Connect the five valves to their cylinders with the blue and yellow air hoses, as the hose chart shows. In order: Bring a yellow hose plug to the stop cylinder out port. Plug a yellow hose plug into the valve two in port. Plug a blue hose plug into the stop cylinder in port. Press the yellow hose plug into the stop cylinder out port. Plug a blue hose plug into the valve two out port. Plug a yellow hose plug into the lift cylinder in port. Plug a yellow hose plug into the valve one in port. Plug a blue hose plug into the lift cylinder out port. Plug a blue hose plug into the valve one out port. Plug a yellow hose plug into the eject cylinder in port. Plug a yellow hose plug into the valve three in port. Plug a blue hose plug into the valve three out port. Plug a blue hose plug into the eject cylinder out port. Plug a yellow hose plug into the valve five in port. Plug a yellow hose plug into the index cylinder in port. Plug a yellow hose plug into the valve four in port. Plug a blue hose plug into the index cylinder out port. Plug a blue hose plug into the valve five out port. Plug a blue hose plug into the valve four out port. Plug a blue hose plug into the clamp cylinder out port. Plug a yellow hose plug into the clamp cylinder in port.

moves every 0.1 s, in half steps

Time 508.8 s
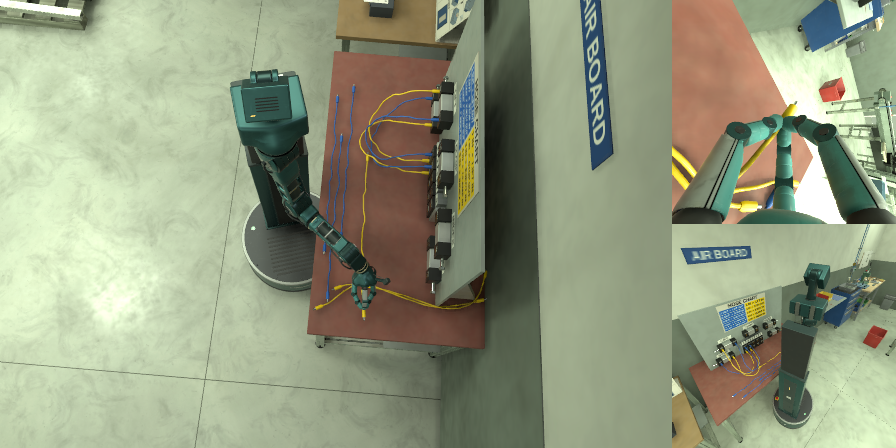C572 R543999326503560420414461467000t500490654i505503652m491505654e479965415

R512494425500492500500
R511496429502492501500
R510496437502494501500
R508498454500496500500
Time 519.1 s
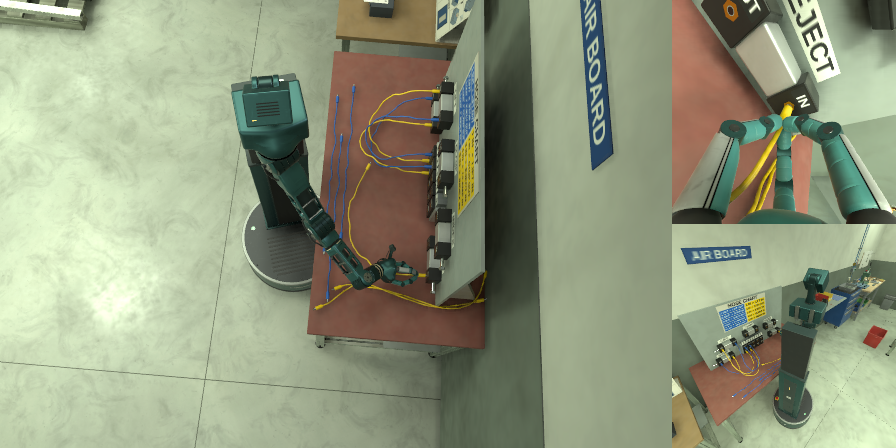C572 R593999360595530493509452413002t500489651i505503649m490506651e500958391

Rt500513493i487492491m517490489
Rt500512494i489494493m515491491
Rt500510495i491495494m513492492
Rt500509495i493496495m511493493
Rt500508496i494497496m510494494
R504500500t500507497i495497497m508495495
R509500499t500506497i496498498m508495496
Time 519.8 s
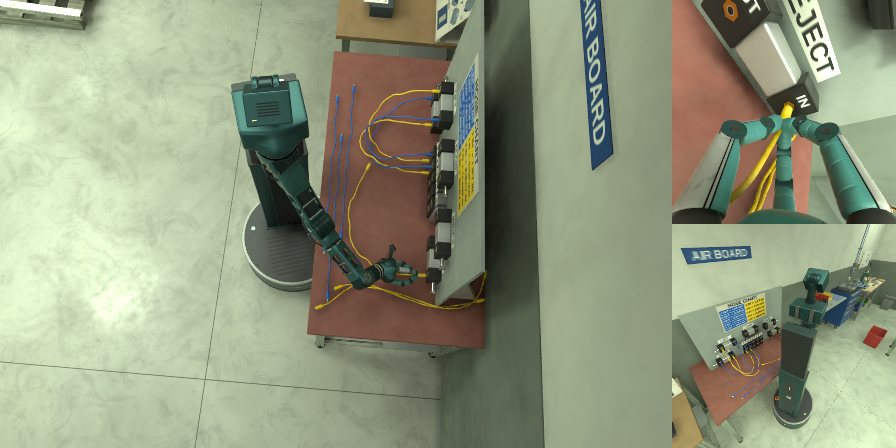C572 R593999360595530493509452413000t500490652i503502649m491505651e500958391

R511498500m507496496
R513498499i497498498
R518498498t500505498i497499499
Rm507496497
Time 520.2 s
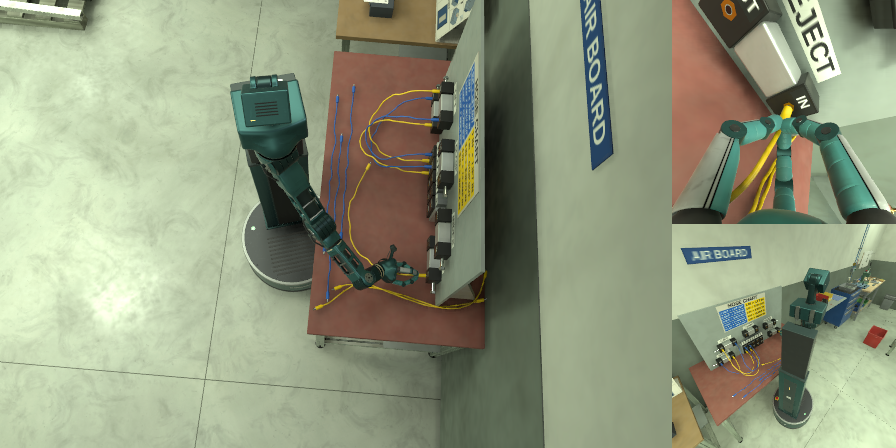C572 R594999359595530493509452412000t500489651i503502649m491505651e502956390

R515496500t500506497m507496496
Ri497498498m508496496
hold
hold
Rt500507497i495497498m509495495
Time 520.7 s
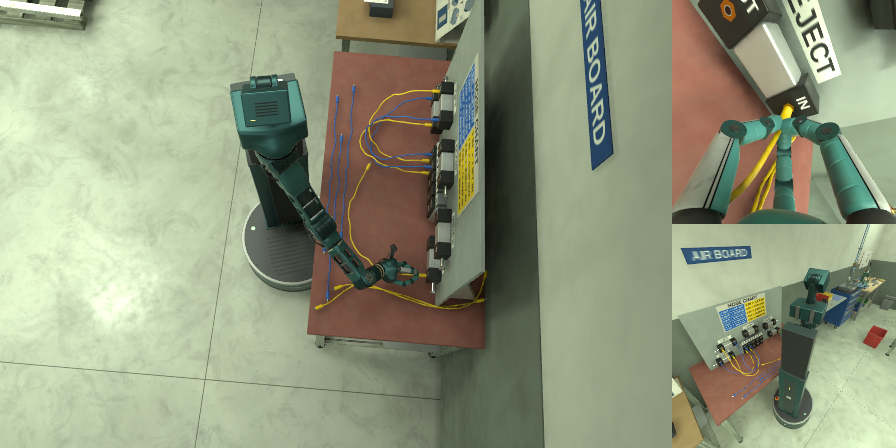C572 R594999360595531493509453412000t500490651i503502649m491505651e502956390

Rt500508496i494496497m511494494
Rt500509496
hold
R516498498t500508496
R520498497i495497497m510494494
R522496498t500507497m509495495
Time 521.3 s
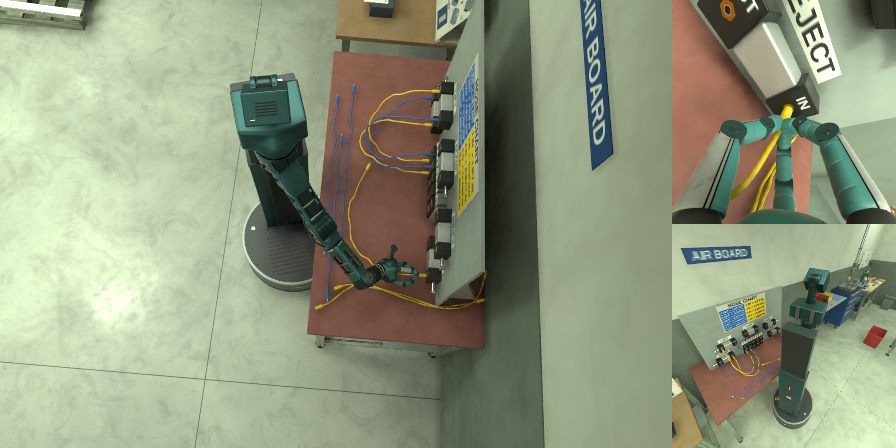C572 R595999359595530493509452413000t500490651i503502649m491505651e503955389

hold
Rm510494495
Rt500508496
hold
R513498499
Rt500507497
Rm509495495
hold
R511498500t500506497i497498498m508495495
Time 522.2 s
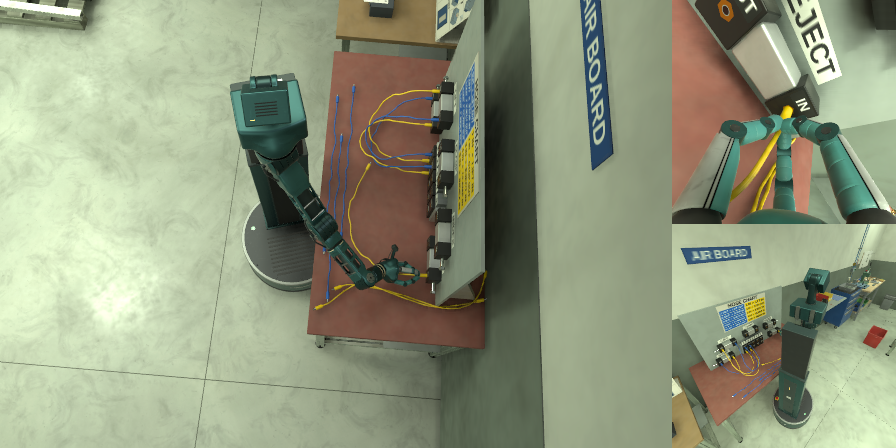C572 R596999360595531493509453412000t500490651i503502649m491505651e503955389

R504496501t500501499i503502501m502499498
R496496500t500495501i509505503m496502501
R488496502t500493501i511507503m494503501
R484496502t500493501i510506503m494503501
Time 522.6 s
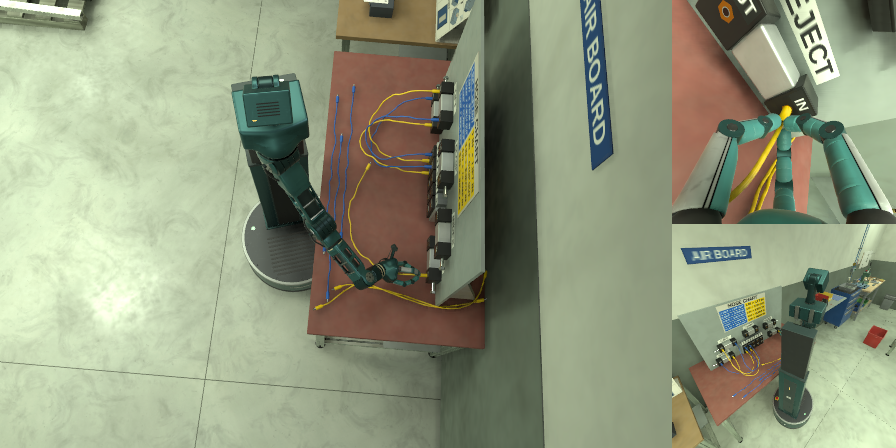C572 R595999360595530493509452413010t500486652i510506651m488507652e501957391

R481496503t500496501m496502501
R487494501t500499500i502501501
Rt500501500
hold
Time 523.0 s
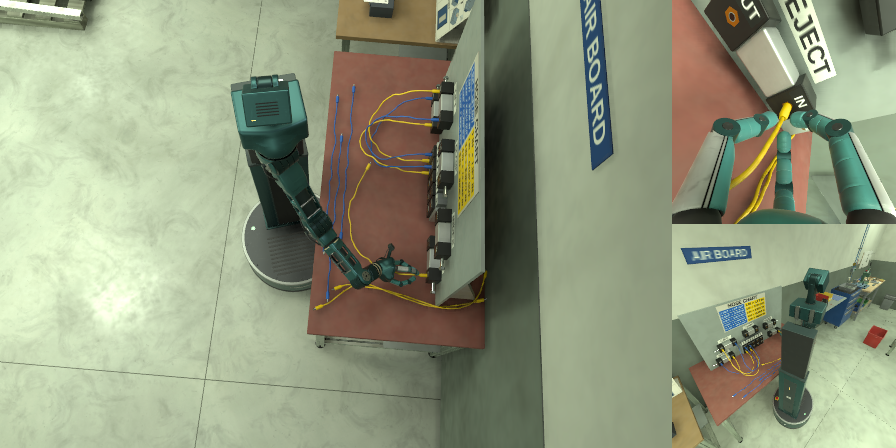C572 R592999360595530493509452413019t500482653i515509652m485509652e498960393

R501500498
hold
hold
hold
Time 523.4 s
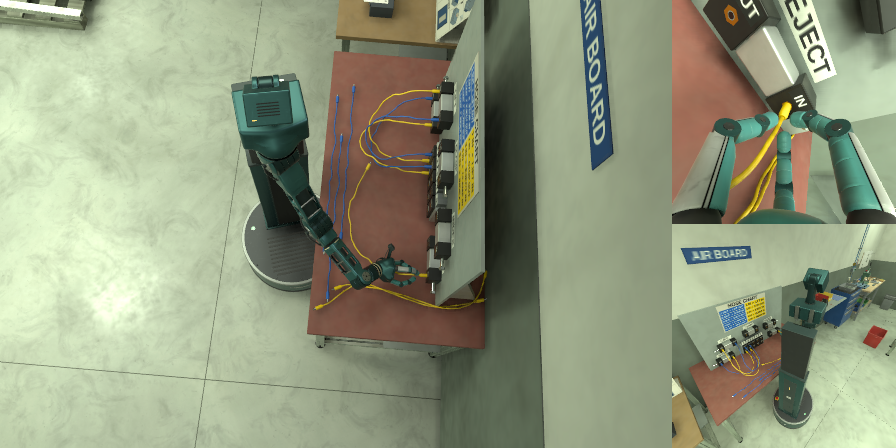C572 R592999360595530493509452413018t500483652i515509652m485509653e498959393

R500488500e499494502
R500474500e499478502
R499462502e499464502
R499460502e500456500
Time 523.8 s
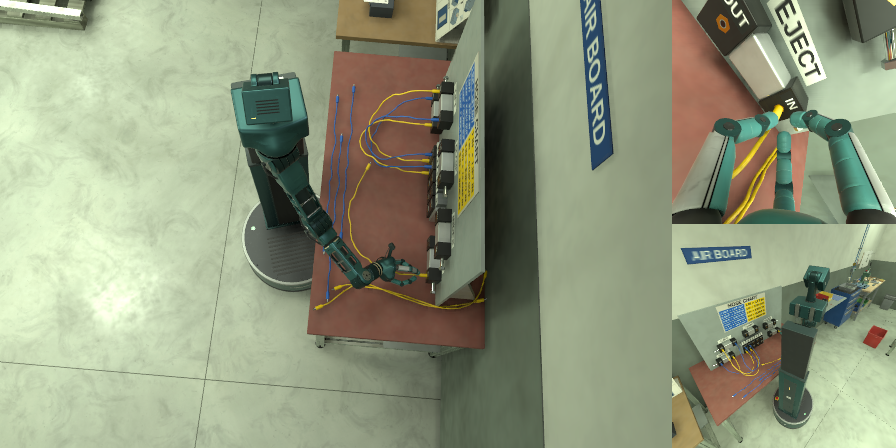C572 R592999360595530493509452413018t500483652i515509652m485509653e498956393

R499470502e501466498
hold
hold
hold
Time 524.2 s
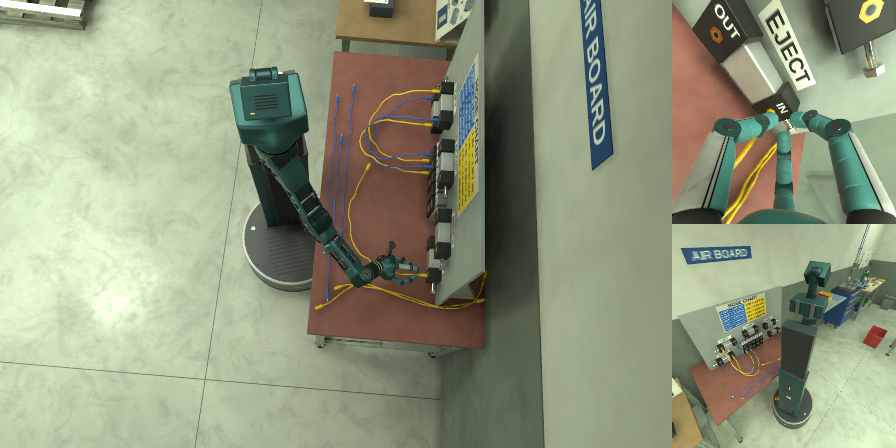C572 R592999360595530493509452413018t500483652i515509652m485509653e498951393

hold
hold
R494498509501500503500t500501500i499500500m501499500
R488498519500498506500
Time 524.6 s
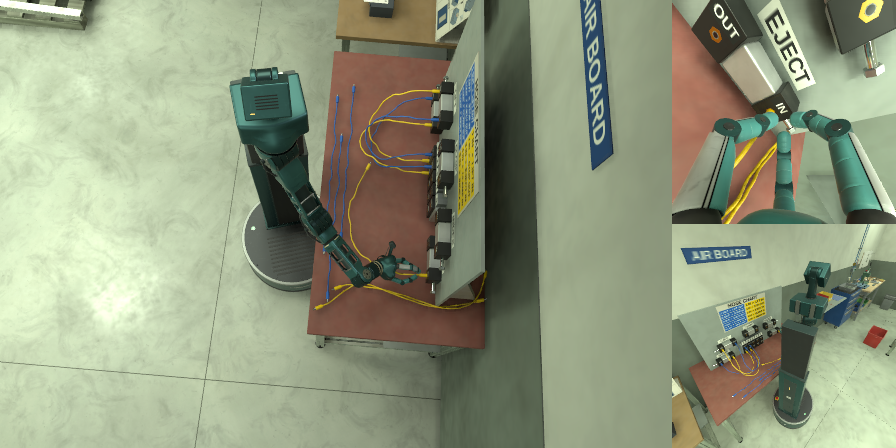C572 R592999360595531493509453412018t500483652i515509652m485509653e497952393

R482498536500494511500
R476496551502492516500
R467496569501490520500
R460496579500488522500
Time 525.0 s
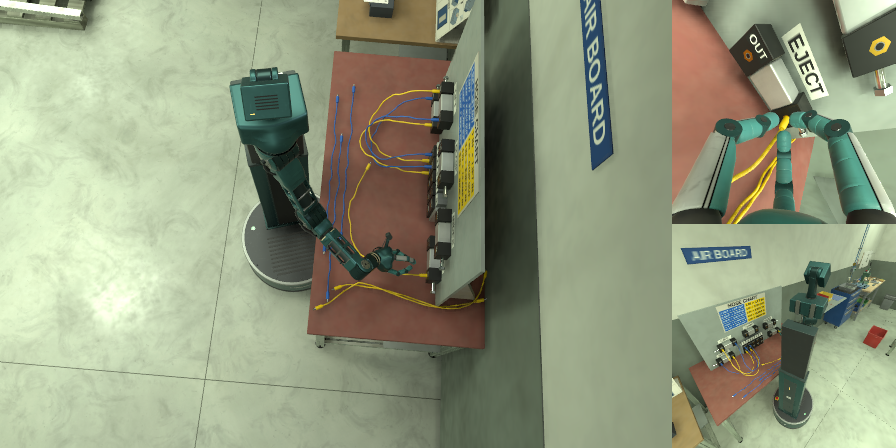C572 R586999371591541499519455413016t500484652i514508652m486508653e491957402

R460498579502486518500
R463500578500484515500
R467504579500480511500
R466508581501478509500
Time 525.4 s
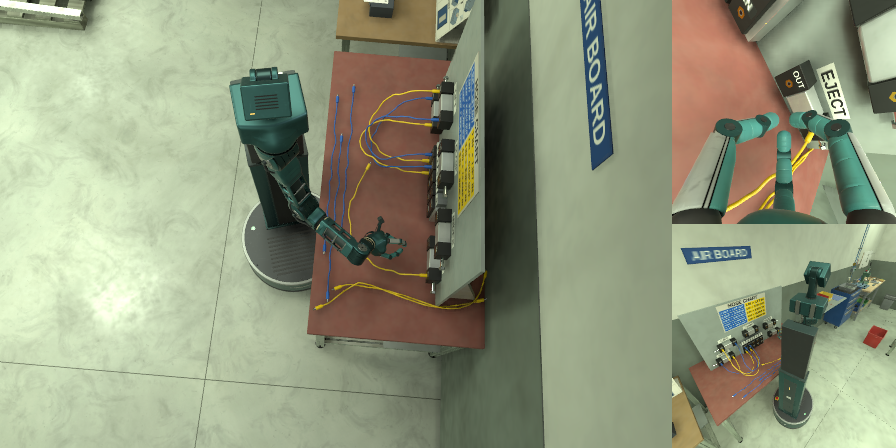C572 R578999388585552508534458416016t500484652i514508652m486508653e485961411

R468512582499476508500
R467514584499474508500
R470516587500472506500
R472520588499472504500
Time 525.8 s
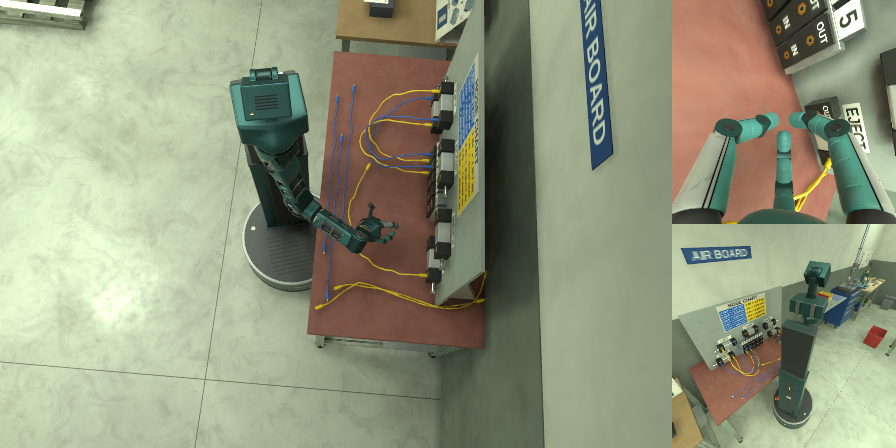C572 R571999406579557523551459424016t500484652i514508652m486508653e480963417

R473524586499472504500
R473526586499472504500
R472526583499472504500
R469526580499472504500
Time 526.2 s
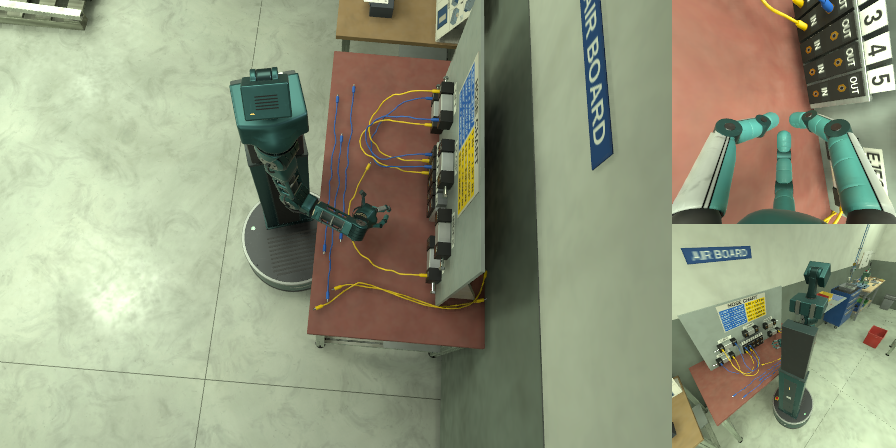C572 R564999425572559537566460437016t500484652i514508652m486508653e476963422

R471520573499472502500
R473518569499474502500
R474514561499476504500
R475512557500476504500
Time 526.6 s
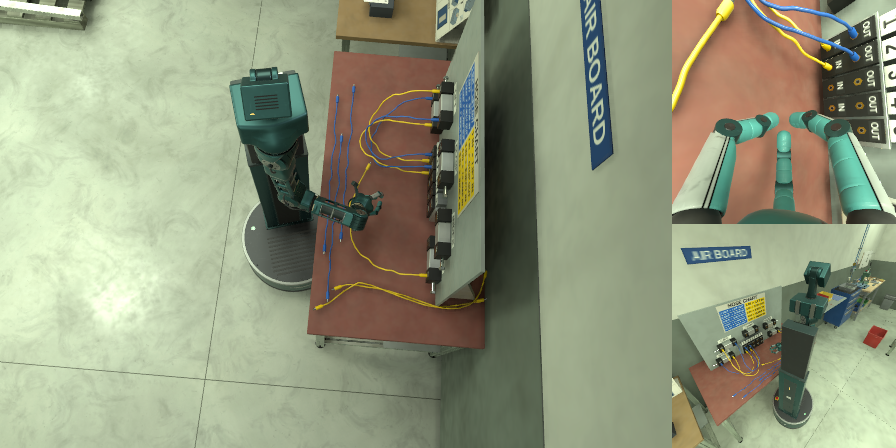C572 R559999438564560548576460449016t500484652i514508652m486508653e474964424

R476512555501476503500
R476514555499478502500
R476514555500478500500
R477512553500478500500
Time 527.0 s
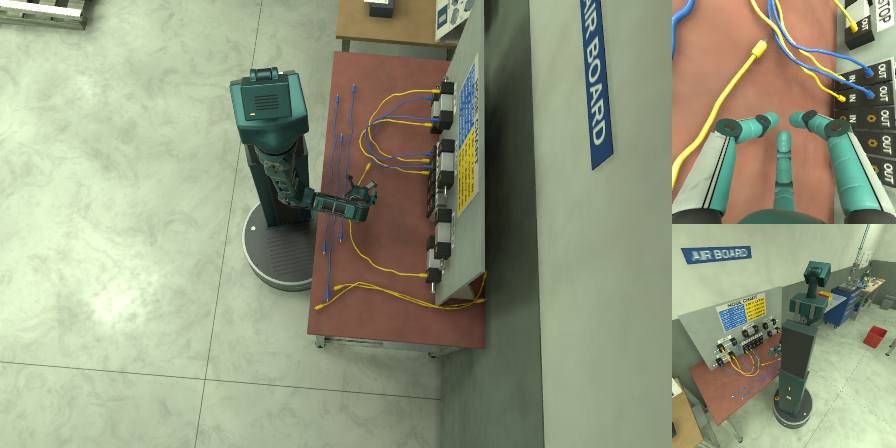C572 R553999452553562559585461464016t500484652i514508652m486508653e474964425

R478512551499478502500
R479510548499478502500
R480508546500478500500
R479506543501478498500
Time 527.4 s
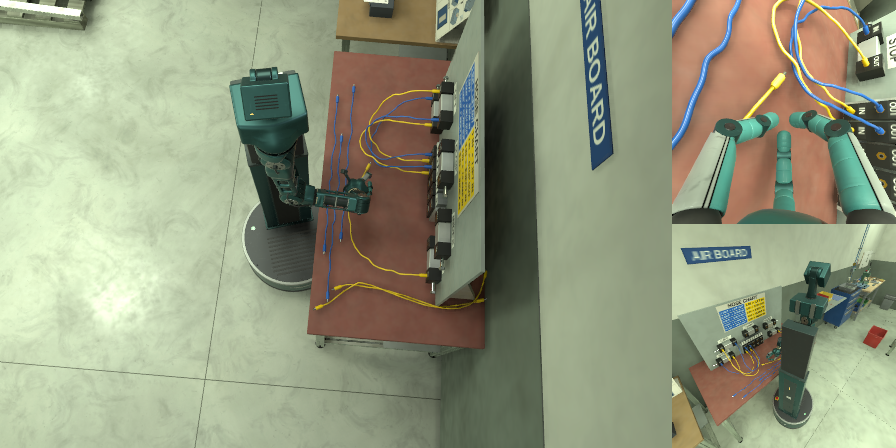C572 R548999462542562566590462478016t500484652i514508652m486508653e475964425

R481504538501480498500
R486502529500484500500
R490502520500490500500
R494502510500494500500
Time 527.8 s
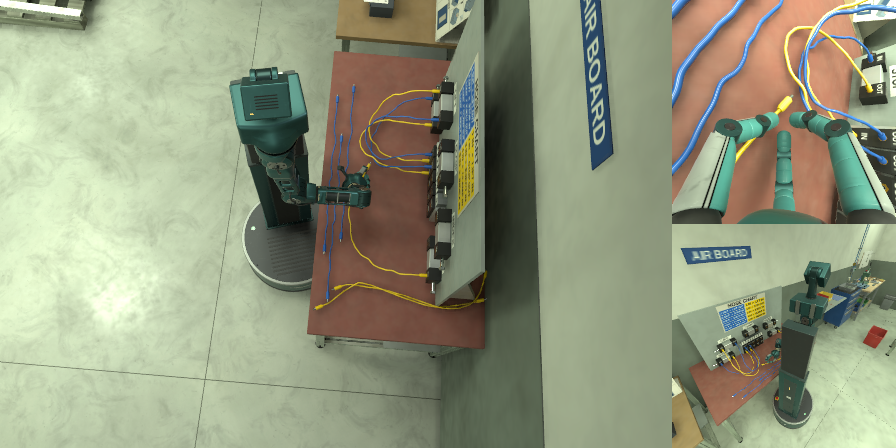C572 R544999469535562570591461489016t500484652i514508652m486508653e476964426

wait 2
R500500500
hold
Rt500501500i499499500m501499500
R503500503
R504502506
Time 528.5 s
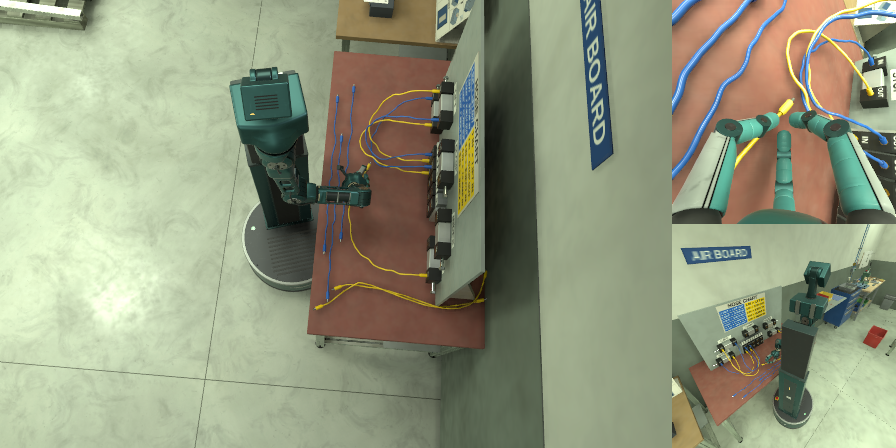C572 R544999470534562571592461490015t500485652i514508652m486508653e476964426

R507508509500502500500
R510512513t500499500
R511514515502502501500i501500500
R511514515502502501500
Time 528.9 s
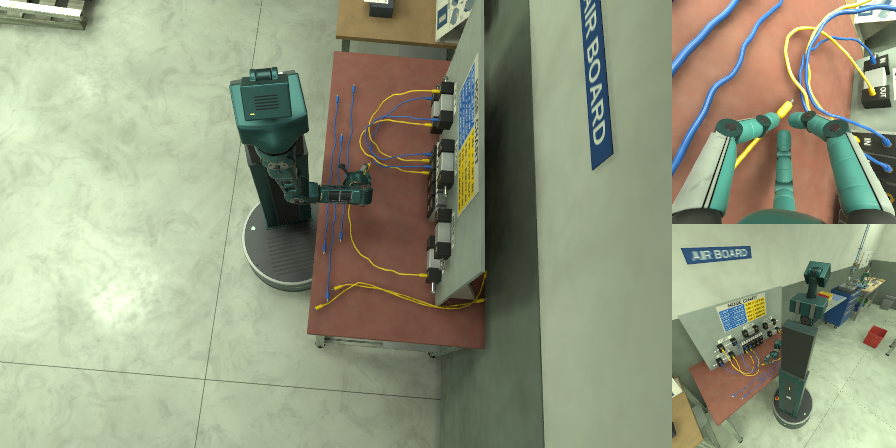C572 R546999472535562571592461489014t500484652i513508652m487508652e479963426

R508516512500502500500
R507514509
R503512508
R502510505
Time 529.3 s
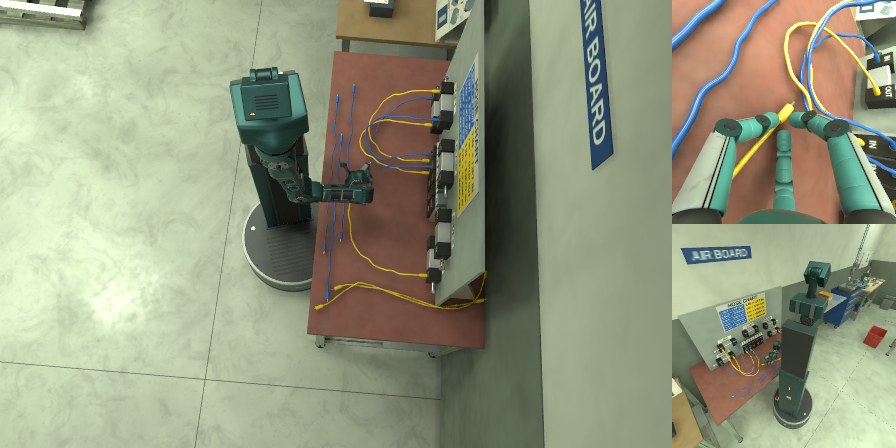C572 R547999475535562570591461488015t500484652i514508652m487508652e481963427

R501508503
R500506500
hold
R500500500
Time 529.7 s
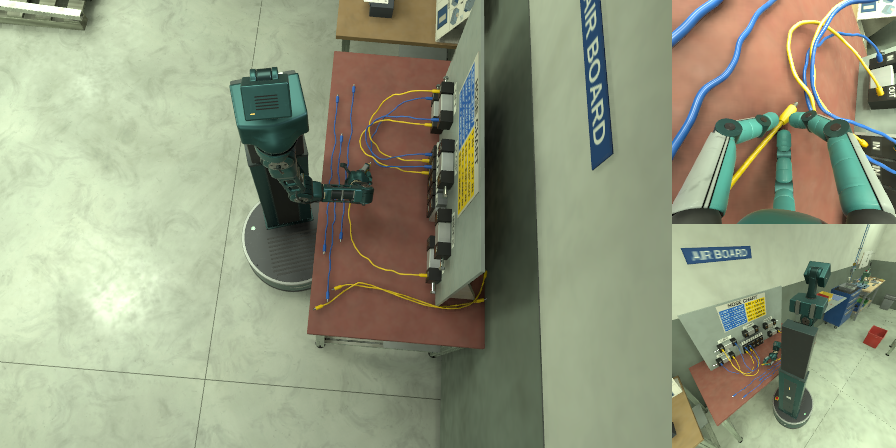C572 R547999475535562570591461488015t500484652i514508652m487508652e482963427

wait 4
R500502500
hold
R500502500
hold
hold
R502502501
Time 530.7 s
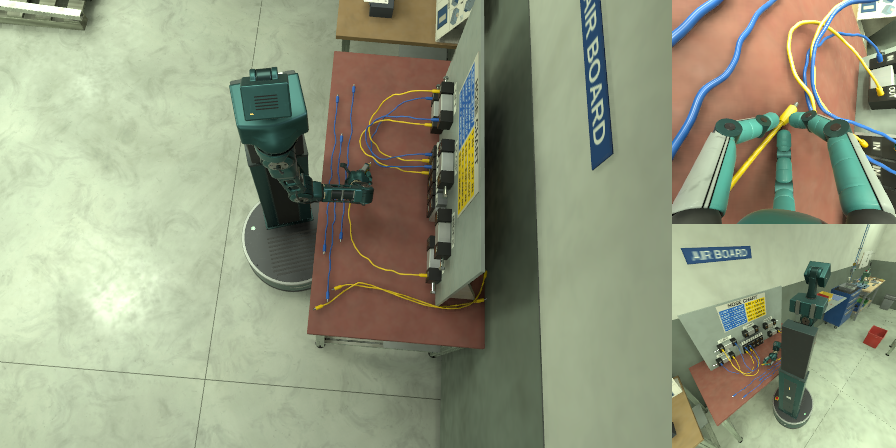C572 R547999475535562570591461488015t500484652i514508652m487508652e482963427

R504502501t500502500i498499500m502499500
Rt500504500i496498500m504497500
R502502501
Rt500504501i496497500m505497500
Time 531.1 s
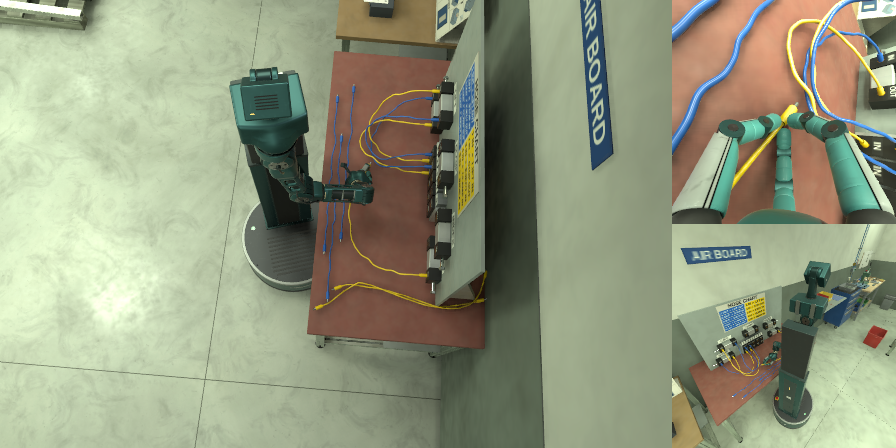C572 R548999475535562570591461488008t500488652i511506653m490506653e483963427

Rt500504501i496497500m505497500
Rt500505500i496497500m505497499
Rt500507499i495497500m507496499
Rt500502499i495497500m508496498
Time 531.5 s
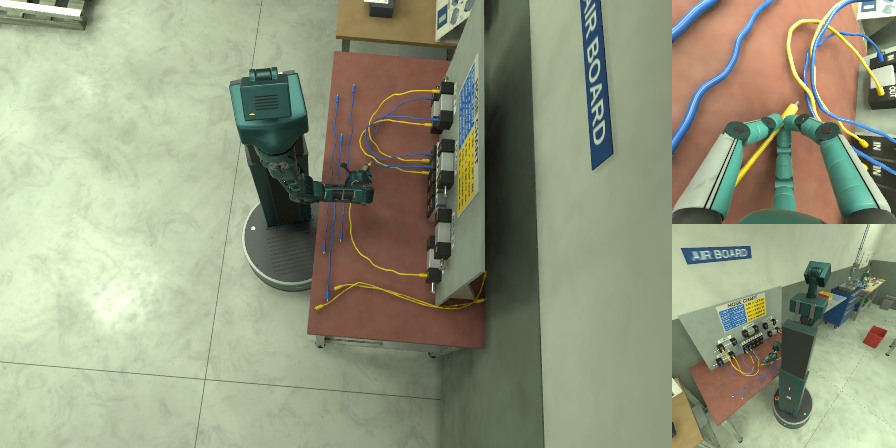C572 R548999475535562570591461488003t500490654i507504653m491505654e483963427

R502502501i495497500m504498498
Rt500504498m505497497
Rt500510496i492495495m512493494
Rt500511495i492495494m513493493
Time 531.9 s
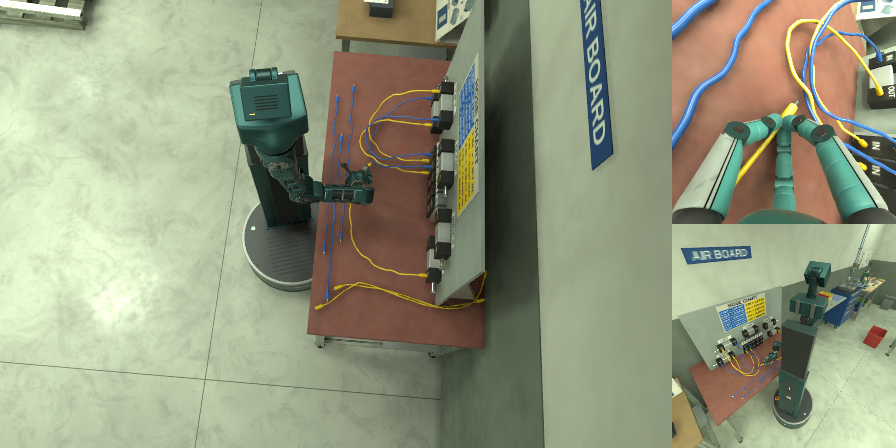C572 R548999475536561571591461488002t500489654i505503654m491505655e483963427

hold
hold
hold
R499500502
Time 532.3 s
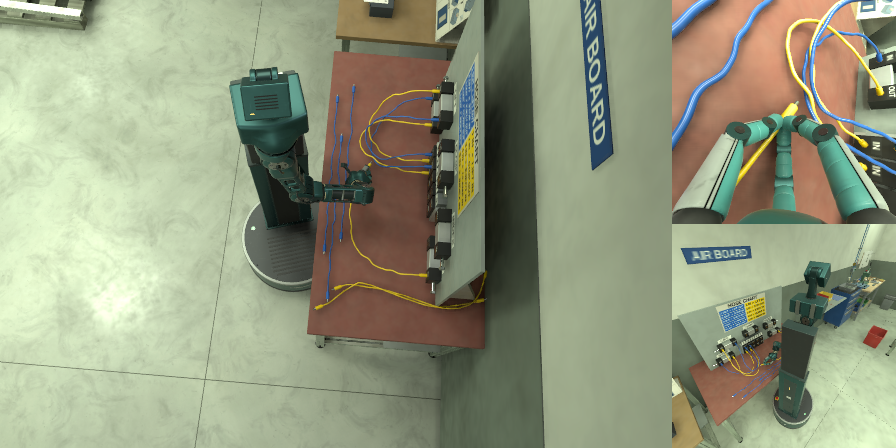C572 R548999475536561570591461488001t500490654i505503653m492505655e483963427

R499496502
R500490500
R500486500
Ri492495495m513493493
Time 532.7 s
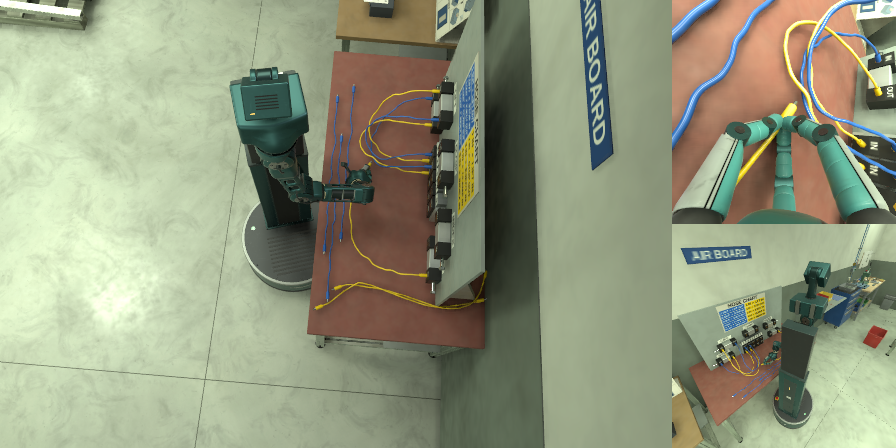C572 R548999475535562570591461488000t500490654i505503653m492505655e482963427

hold
Rm512493493
hold
R501498498
R501494496500504500500
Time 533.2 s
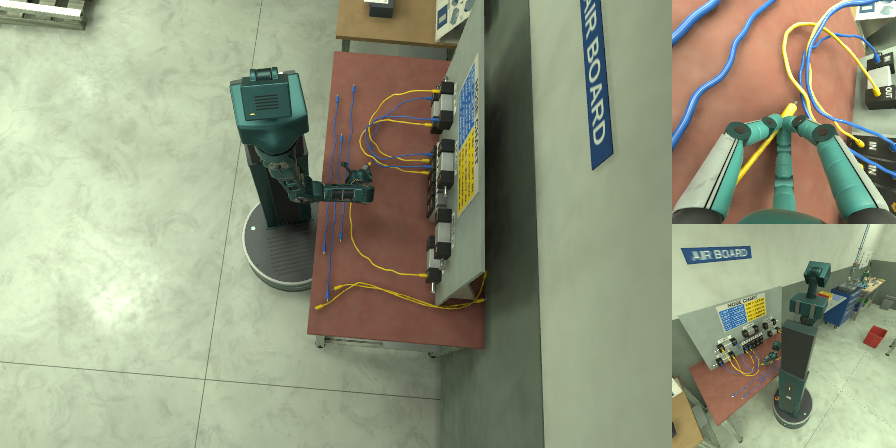C572 R548999475535562570591461488000t500490654i505503653m492505655e482963427

R501490492500508500500
R503482486501514498500
R507474481503522499500
R511470478503528499500
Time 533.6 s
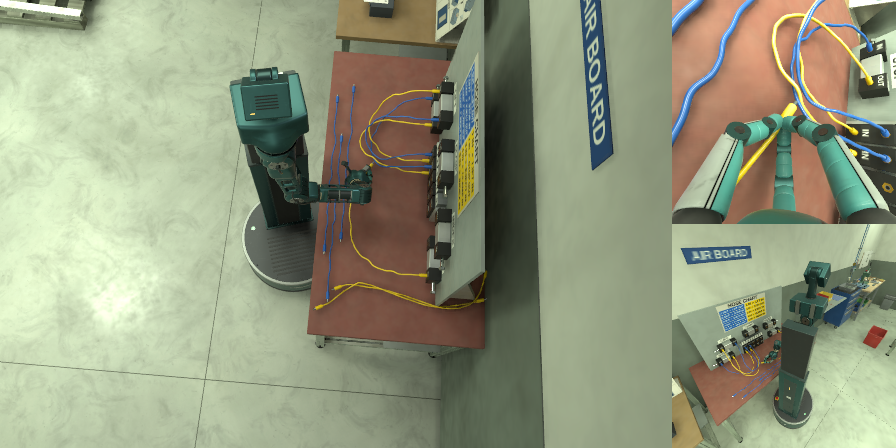C572 R549999473541561567590461481000t500490654i505503653m492505655e477963426

R513468477503532499500
R518472477501534498500
R521478480501534498500
R523484481501532498500
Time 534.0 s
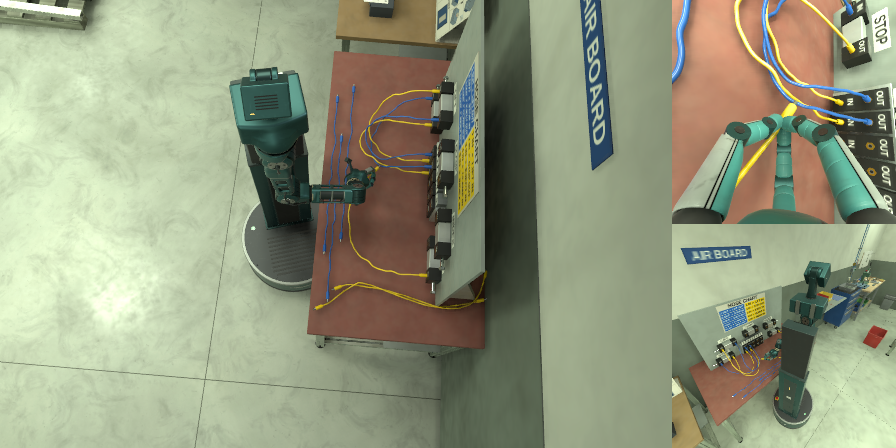C572 R553999467558560555581460458000t500490654i504503653m492505655e469964426

R524488482501534498500
R529490481501536498500
R531492480500534500500t500510495m513493493
R538492480500534500500
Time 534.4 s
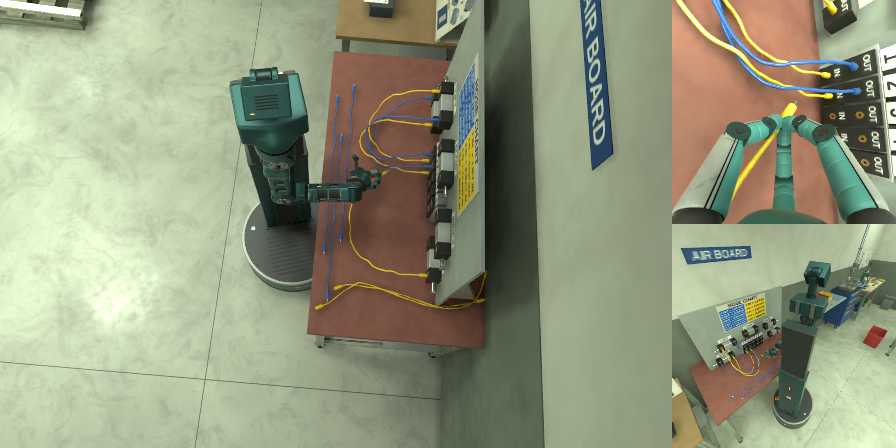C572 R560999463570560539568460439000t500490654i504503653m492505655e466964426

R541492484501534498500
R542494486501534498500
R542496486501532498500
R544498492501530498500
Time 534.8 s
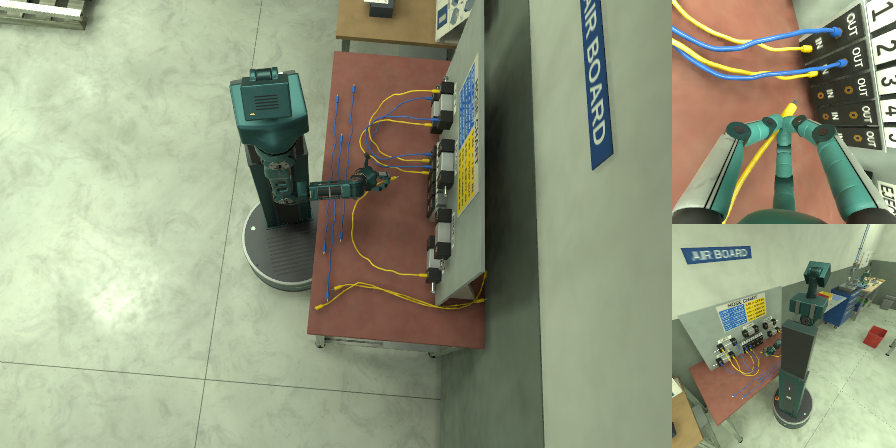C572 R569999459578559521551460424000t500490654i504503653m492505655e468964426

R547500495501530498500
R554504500499528497500t500511495i491495494m514492492
R559508504499528497500t500510495i492495495m513493493
R562510505501528498500t500512495i490494494m514492492
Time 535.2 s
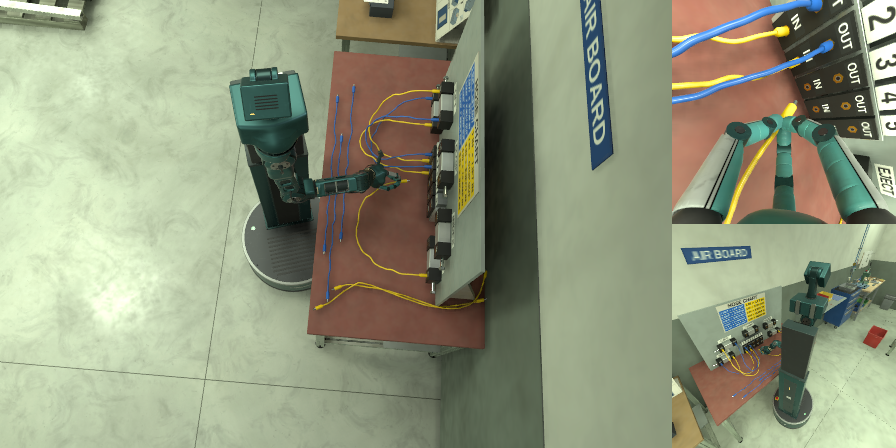C572 R579999458581558506536459416000t500490654i504502652m492505655e475964428

R559512504500524500500t500513494i489494493m516491490
R551512503500516500500t500514493i487493492m518490489
R539514500500510500500t500515492i486492490m519489487
R527516498t500512494i490494494m515491491
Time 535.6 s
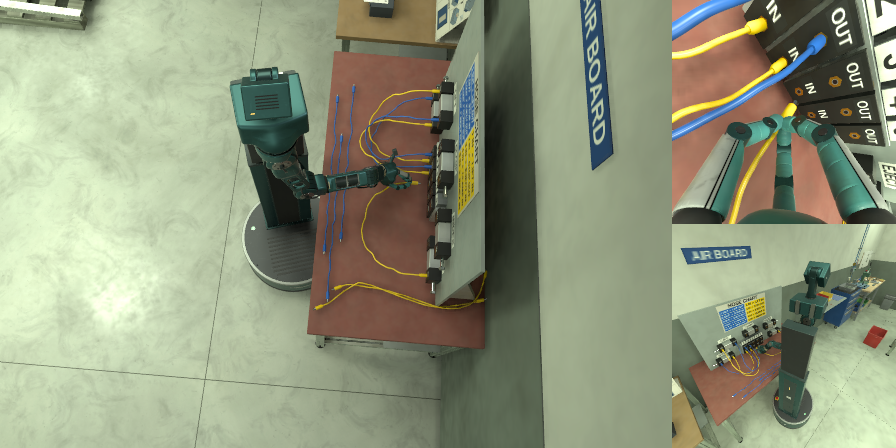C572 R591999459581558493521459411000t500491654i504502652m492505655e486962431

R517516496t500509496i493496496m512493494
R510514497
R504508500m512493493
R502504501t500510495i492495495m513493492
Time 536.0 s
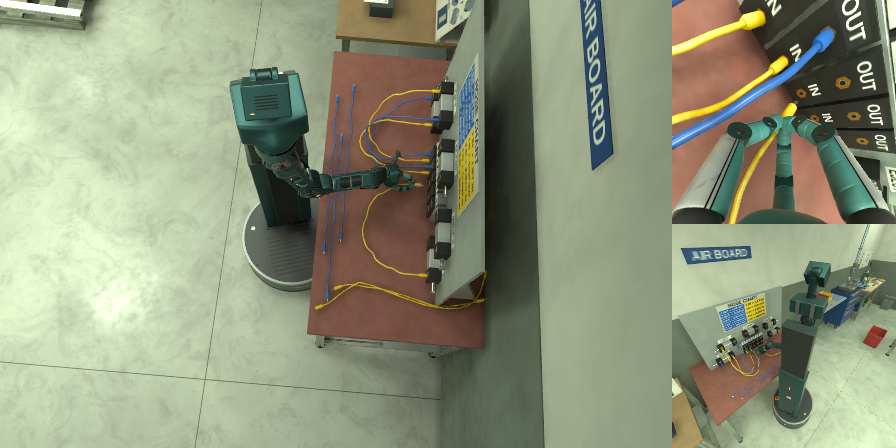C572 R594999458581558493521459411000t500490654i504502653m492505655e489961431

hold
hold
hold
R506500500501502498500
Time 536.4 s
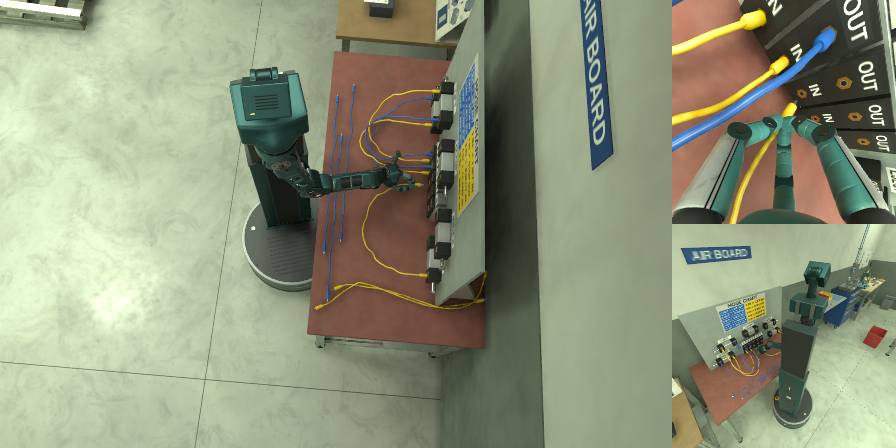C572 R594999458581558493521459411000t500490654i504502653m492505655e490961432

R513500501500502496500
R516500502
R516500502499502497500
R513500501
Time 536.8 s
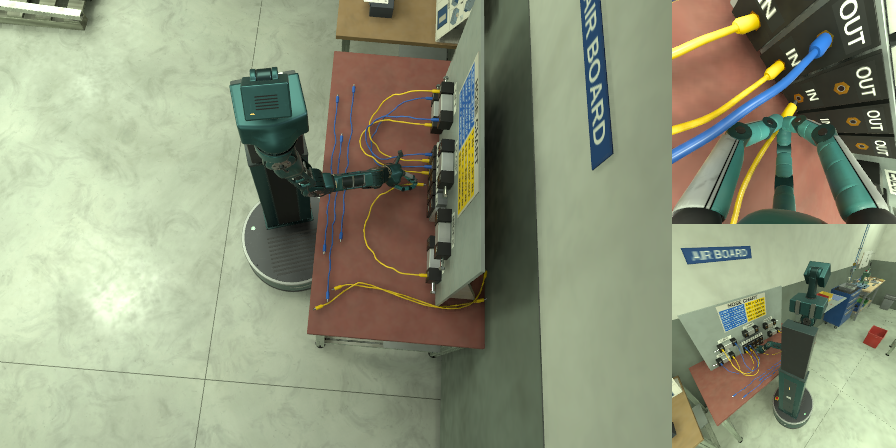C572 R597999459582556491519459411000t500490654i504502653m492505655e492960432

R509500499
R506500500
R506498500
R504498500
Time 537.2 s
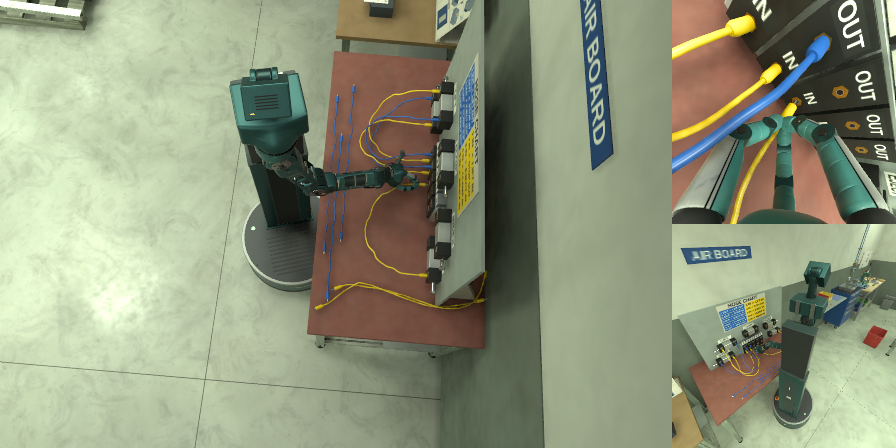C572 R599999459583556491518459411000t500490654i504502653m492505655e494959433

R505500498
R507500498
R509498499m512493493
R512498498
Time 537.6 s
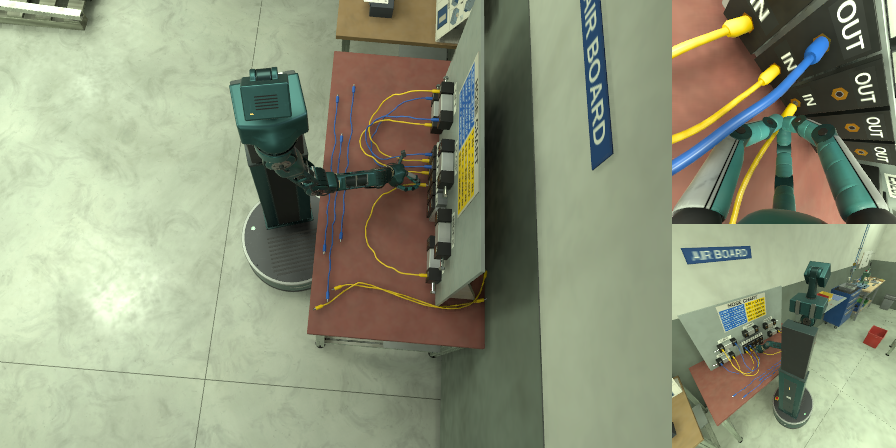C572 R600999459582556491519459411000t500490654i504502653m492505655e495959433

R512498498
hold
hold
hold
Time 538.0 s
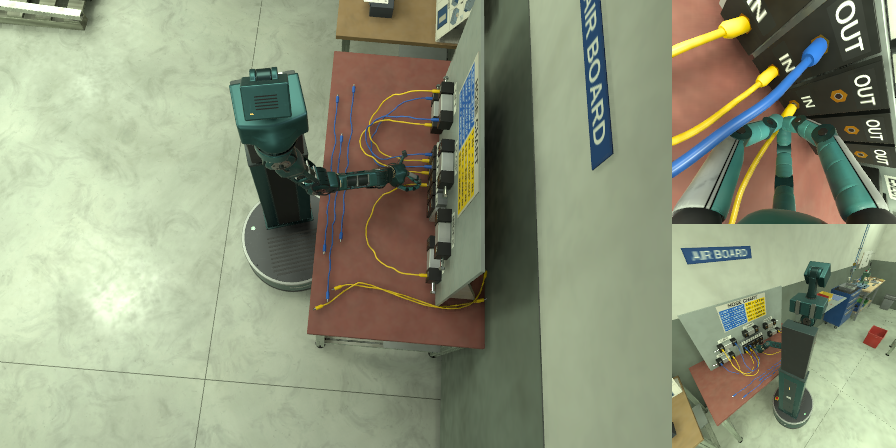C572 R601999458582556491519459411000t500490654i504502653m492505655e496959433

hold
hold
R500500500500500500500
hold
hold
